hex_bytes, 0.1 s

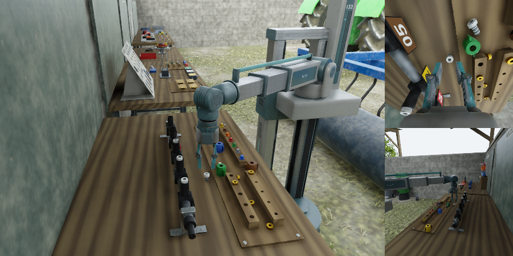R 42 493 789, -2 100 -6, 100 2 -3, 31. Camera 568, 0 41 91, 100 1 0

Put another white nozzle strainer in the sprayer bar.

8007FF80E800800800AC4
